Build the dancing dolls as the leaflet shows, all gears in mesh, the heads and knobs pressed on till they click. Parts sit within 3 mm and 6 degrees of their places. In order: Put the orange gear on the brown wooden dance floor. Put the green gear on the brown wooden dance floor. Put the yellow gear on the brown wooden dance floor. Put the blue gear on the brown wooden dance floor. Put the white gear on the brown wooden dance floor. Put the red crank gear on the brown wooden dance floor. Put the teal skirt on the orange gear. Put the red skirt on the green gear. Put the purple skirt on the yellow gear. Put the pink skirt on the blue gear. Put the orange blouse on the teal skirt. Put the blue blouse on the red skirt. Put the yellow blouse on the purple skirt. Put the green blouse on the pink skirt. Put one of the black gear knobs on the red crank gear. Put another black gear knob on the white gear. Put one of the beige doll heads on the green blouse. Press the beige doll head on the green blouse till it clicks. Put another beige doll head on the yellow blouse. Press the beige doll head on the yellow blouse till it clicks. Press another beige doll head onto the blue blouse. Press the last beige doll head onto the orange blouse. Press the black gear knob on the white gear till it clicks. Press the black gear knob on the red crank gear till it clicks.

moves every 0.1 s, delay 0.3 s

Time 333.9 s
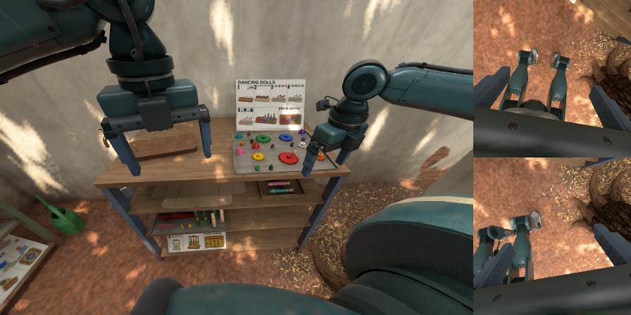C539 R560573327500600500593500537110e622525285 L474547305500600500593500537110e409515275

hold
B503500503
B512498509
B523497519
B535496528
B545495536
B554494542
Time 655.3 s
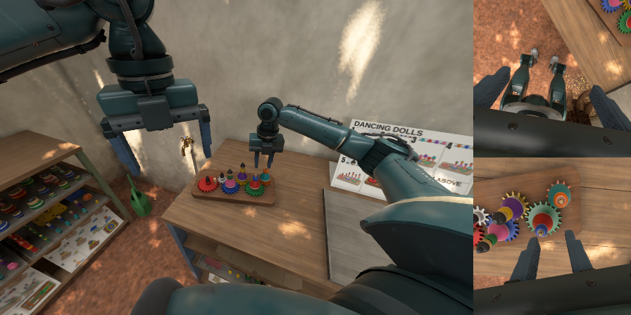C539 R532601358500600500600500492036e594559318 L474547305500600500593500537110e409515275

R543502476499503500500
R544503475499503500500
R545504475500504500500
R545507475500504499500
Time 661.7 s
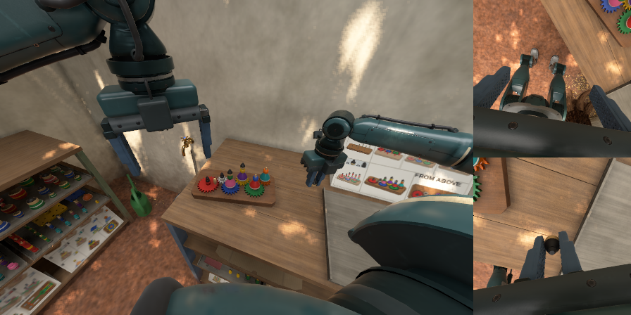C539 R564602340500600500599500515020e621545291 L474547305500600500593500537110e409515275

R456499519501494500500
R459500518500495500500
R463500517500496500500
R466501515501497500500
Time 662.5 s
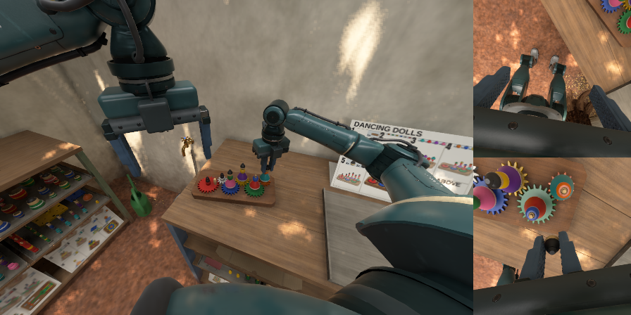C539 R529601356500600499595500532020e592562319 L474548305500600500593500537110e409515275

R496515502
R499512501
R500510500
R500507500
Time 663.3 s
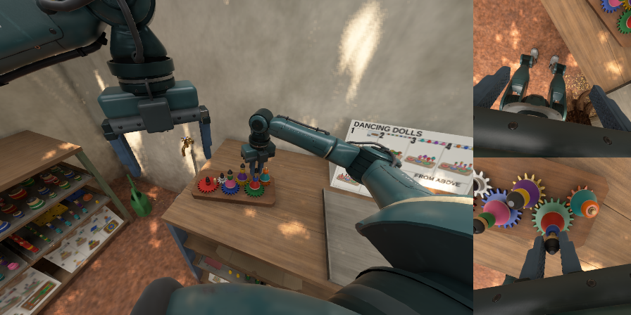C539 R521609360500600500595500533020e585566321 L474548305500600500593500537110e409515275

R500503500
R501504500
R501505500
R500505500
R499504500
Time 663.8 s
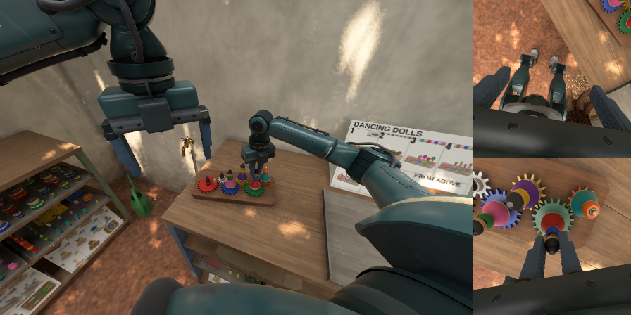C539 R522610360500600500595500533020e585566321 L474548305500600500593500537110e409515275

R499503501
hold
hold
R499504500
R500505500
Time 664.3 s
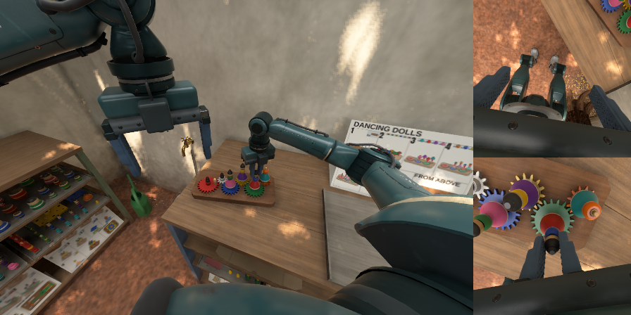C539 R522611360500600500595500533020e585566321 L474548305500600500593500537110e409515275

R500506500
R500507500
R500507500
R500508500
R500508500
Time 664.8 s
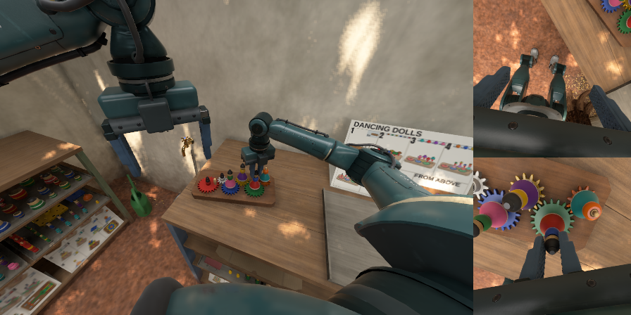C539 R522611360500600500595500533020e585567321 L474548305500600500593500537110e409515275

R500508500
hold
hold
R500507500
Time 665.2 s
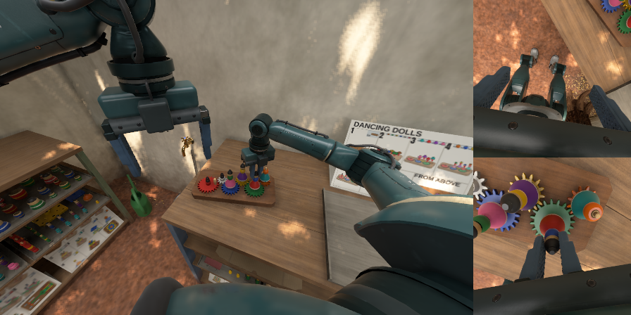C539 R522612360500600500595500533020e585567321 L474548305500600500593500537110e409515275

R501505500
R501503500
R501501500
R500499500
R500497500
Re501495502
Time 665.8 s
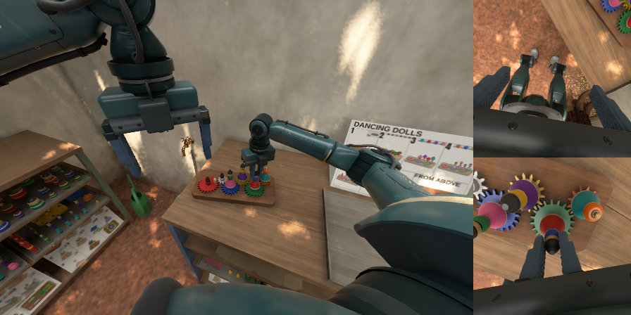C539 R522612360499600500595501533020e585567321 L474548305500600500593500537110e409515275

hold
hold
hold
R500497500500500500515
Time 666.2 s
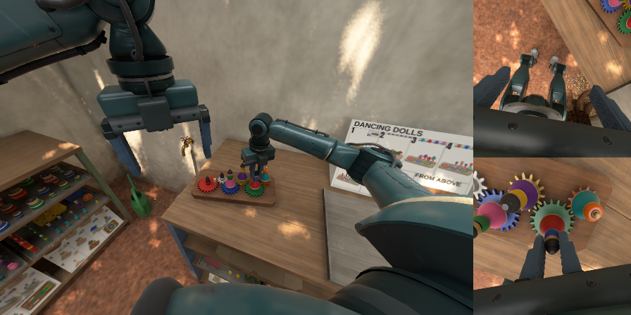C539 R522612360500600500595500533020e585565321 L474547305500600500593500537110e409515274

hold
hold
hold
hold
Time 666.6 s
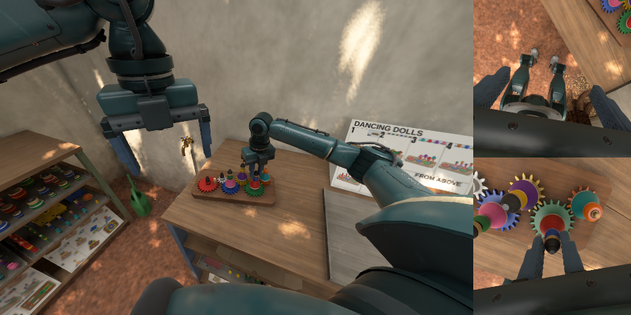C539 R522611360500600500595501533033e585565321 L474547305500600500593500537110e409515275

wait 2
R500497499
R500493499
R500485500
R500480500
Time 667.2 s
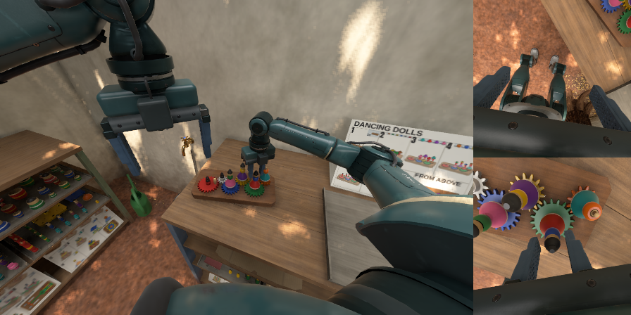C539 R522611360500600499595500533035e585565321 L474547305500600500593500537110e409515275

R502480499
R506483498
R515489495500501500500
R524494492500502500500
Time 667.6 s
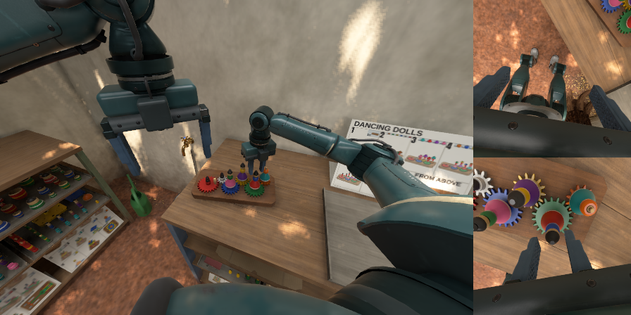C539 R522605360500600499595500533035e585563322 L474547305500600500593500537110e409515275

R533499490500505500500
R539501488500507500500
R545502486500509500500
R549502483499511500500
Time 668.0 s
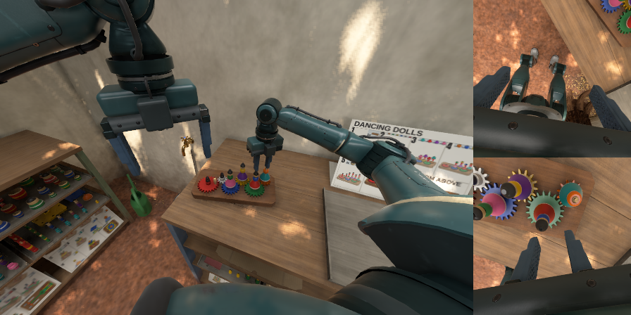C539 R528600358500600500595500531035e590561320 L474547305500600500593500537110e409515275

R550502483499513500500
R549502485500514500500
R549502485500515500500
R549502484500515500500
